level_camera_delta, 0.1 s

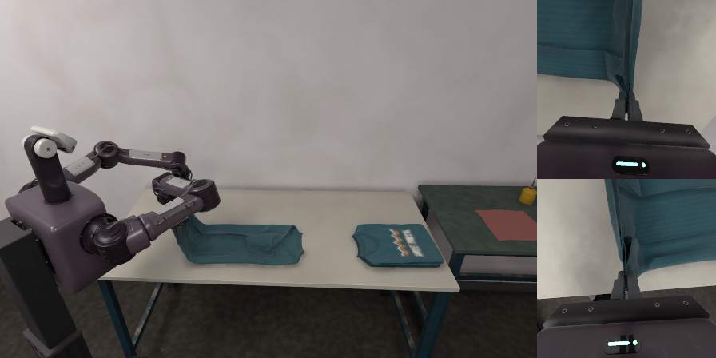R -423 971 1215, 1 99 13, 100 0 -7, 4. L -420 974 1436, 0 99 13, -100 0 5, 4. Base. Camera 1123, -1 50 87, 100 3 0

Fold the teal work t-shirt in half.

R498500500500500500496 L498500500500500500499 B503495500
